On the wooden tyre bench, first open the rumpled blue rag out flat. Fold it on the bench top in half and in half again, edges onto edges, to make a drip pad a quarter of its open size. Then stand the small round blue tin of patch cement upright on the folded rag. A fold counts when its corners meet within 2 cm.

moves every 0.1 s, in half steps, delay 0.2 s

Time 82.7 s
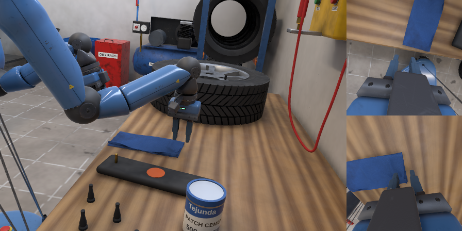C520 R516602468501600505597500476032e448565429 L450591496541591495486500401032e356576495

R497516501 L475496533
R496532499 L452494562
R494536501 L442492574
R496534502 L443492575
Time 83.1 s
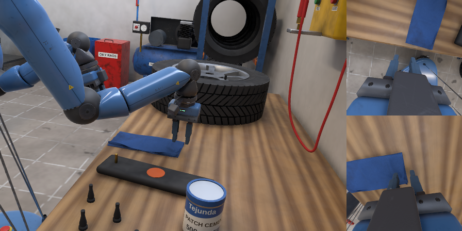C520 R516605468501600505597500476032e447565428 L446591501541591495486500401032e354576495

R497530501 L443492575
R498522499 L447494570
R500512500 L469496542
L491500513
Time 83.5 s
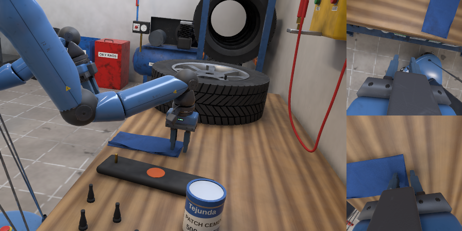C520 R515612469501600505597500476032e445566428 L433589517541591494486500401032e346576494

R501506498
R501506498500500500497
hold
hold
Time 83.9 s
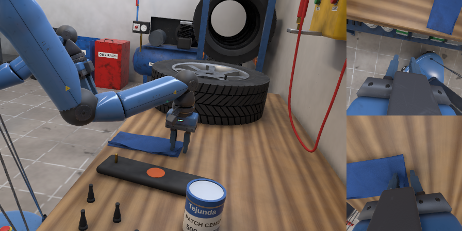C520 R515612469501600505597500476032e446566428 L431589521541591495486500401032e345576494

hold
R501506498500500500497
hold
R501506498501500498497
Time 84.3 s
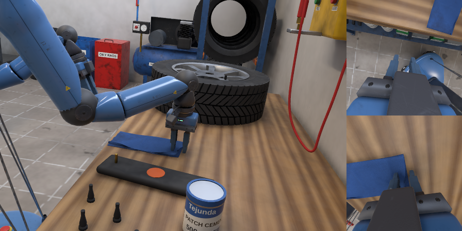C520 R515612469501600505597501476026e446566428 L431589521541591495486500401032e345576494

hold
R500506500500500500497
hold
R501506498500500500497
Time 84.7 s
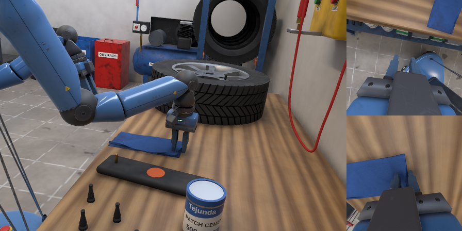C520 R515612469501600506597501476021e445567427 L431589521541591495486500401032e345576494

hold
R501506498499500497497
hold
R500506500500500500497
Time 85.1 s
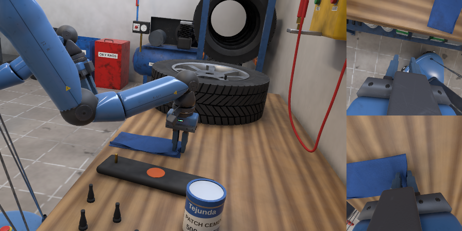C520 R515612469500600505597501476015e446566428 L431589521541591495486500401032e345576494

hold
R501506498500500500497
hold
R501506498500500500497
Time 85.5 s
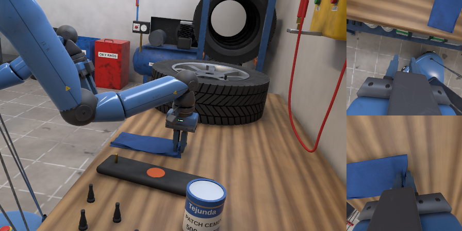C520 R515612469501600505597501476009e446566428 L431589521541591495486500401032e345576494

hold
R501506498
R512502496500500500497
R526498494
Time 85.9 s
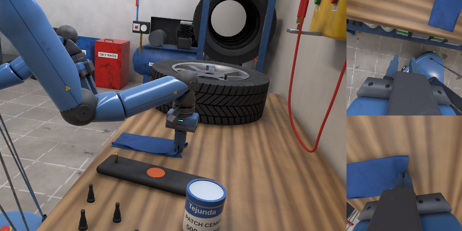C520 R515612469501600505597501476004e446566428 L431589521541591495486500401032e345576494

R533492491
R530488492
R516492494
R506496499501500498506
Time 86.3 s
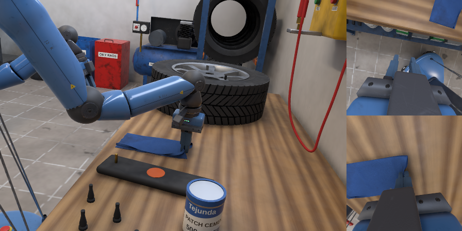C520 R520611467500600505597501476003e449565428 L431589521540591495486500401032e345576494

R500498500
hold
hold
hold
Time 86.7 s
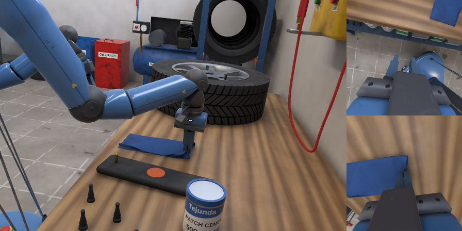C520 R522610467501600506597500476003e451564428 L431589521541591495486500401032e345576494

hold
R482474505497500493500
R463450508496500485500
R453444511494500481500
R452446510495500479500
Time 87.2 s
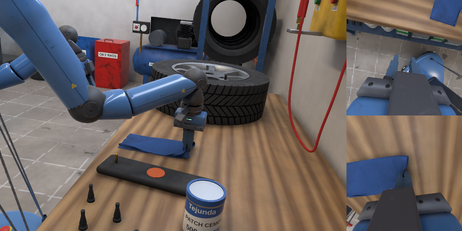C520 R520608467503600505597498476003e449565428 L431589521540591495486500401032e345576494

R450448512494498477500
R450452512493500475500
R448460513494500474500
R442468514494500474500
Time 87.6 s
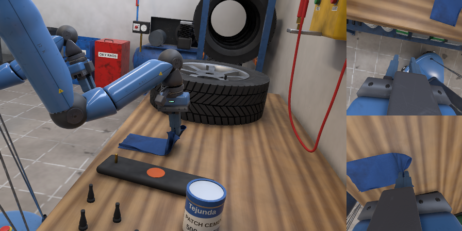C520 R510596469519598501595481477003e438570427 L431589521541591495486500401032e345576494

R439480514492500473500
R438492516493500471500
R437506515495500475500
R438520513496500481500
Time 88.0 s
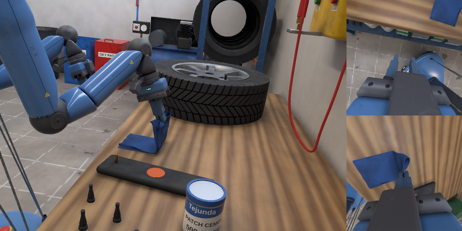C520 R497589472539592496589461478003e426573425 L431589521540591495486500401032e345576494

R442532514496500485500
R445540513497500491500
R450542512497498493500
R456540511499500494500
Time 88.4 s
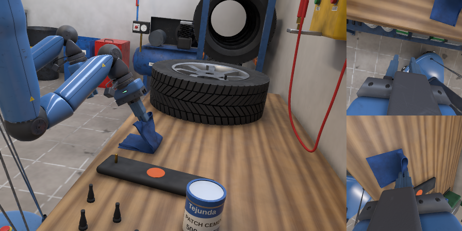C520 R484593476554584492582446480003e415576417 L431589521540591495486500401032e345576494

R463536508
R467536506
R471534507
R474532506
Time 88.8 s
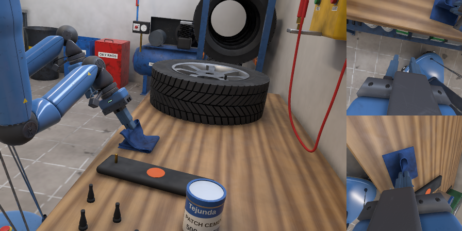C520 R474601478557582491579442480003e411576412 L431589521540591495486500401032e345576494

R483520503
R494506501
hold
hold
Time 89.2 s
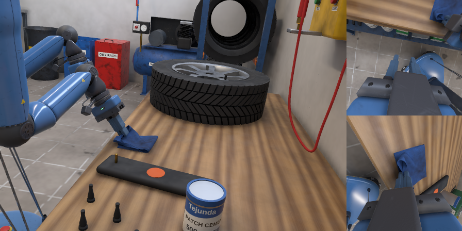C520 R469608479557582491579442480003e410576410 L431589521540591495486500401032e345576494

R515480496500498500500
R529460493
R535456492
R536460491500500500500
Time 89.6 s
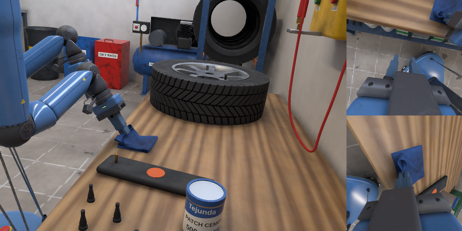C520 R471605479557582492580443481003e410576410 L431589521541591495486500401032e345576494

R541466490502500504500
R544472489503500509500
R547478489501500513500
R548482490501500513500
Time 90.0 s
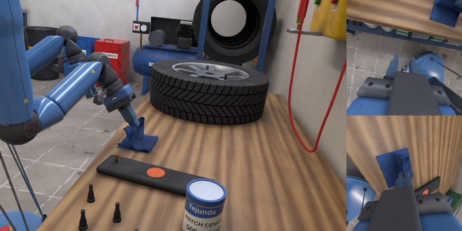C520 R479597476555583493581445480003e412576413 L431589521541591495486500401032e345576494

R550484488504500512500
R545484487504500512500
R527488492
hold
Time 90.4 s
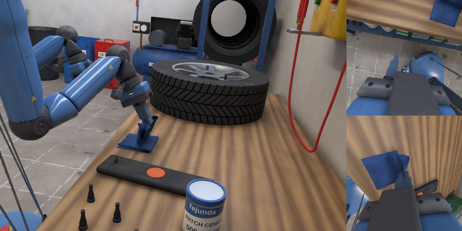C520 R490593474546589495587454480003e418575419 L431589521541591495486500401032e345576494

hold
hold
hold
R478512507497500491500
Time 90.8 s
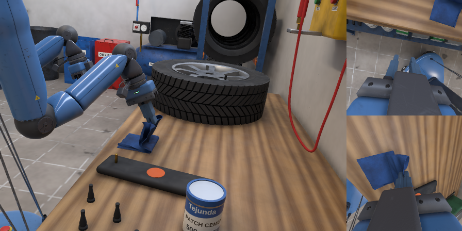C520 R492592473544590495587456479003e420575421 L431589521541591495486500401032e345576494

R456522511495500479500
R449524511495500475500
R452524510497500476500
R458528508497500483500
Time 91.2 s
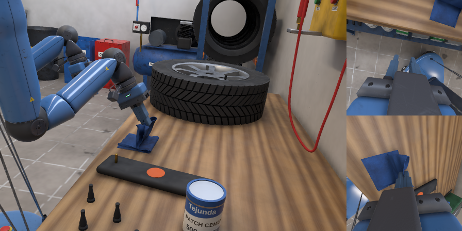C520 R486595475553584493582447481003e416575418 L431589521540591495486500401032e345576494

R465530508498500489500
R470530508498500492500
R472532505499500494500
R473530503499500494500
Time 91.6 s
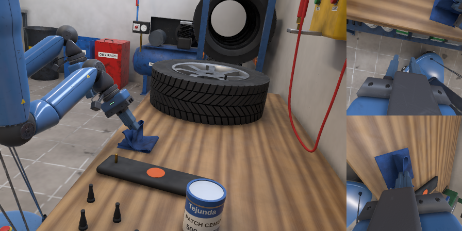C520 R477601477563577491575437482003e411576411 L431589521540591495486500401032e345576494

R475528505499500494500
R486518503
R496506502
hold
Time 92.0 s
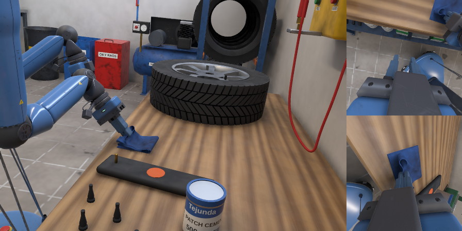C520 R472608478566574490572433482003e410576408 L431589521541591495486500401032e345576494

hold
R500498500500500500519
hold
hold
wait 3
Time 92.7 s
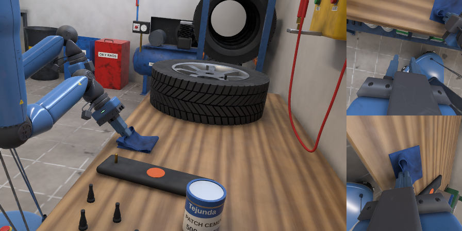C520 R472608478566574491572433482006e410576408 L431589521541591495486500401032e345576494

hold
R493492500
R480478501
R473464503499500504500
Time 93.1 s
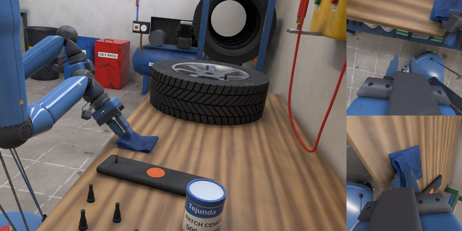C520 R472608478566574491572433482022e410576408 L431589521541591495486500401032e345576494

R478456504501500513500
R483448503504500522500
R489442502507502529500
R494454501506500523500
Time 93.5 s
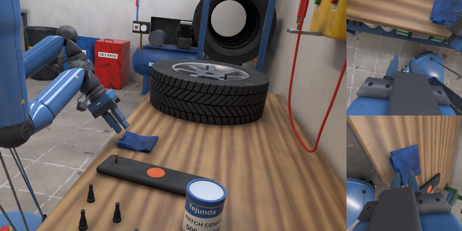C520 R467601479563577491575437482022e410576409 L431589521541591495486500401032e345576494

R500480500502500511500
hold
hold
R500500500500504500510
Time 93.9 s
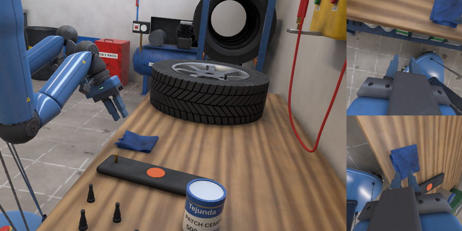C520 R465592479550586494584450480022e412576415 L431589521541591495486500401032e345576494

R508506498512528501500
R517512497523554501519
R519514496527564504500
R518514495528564505512
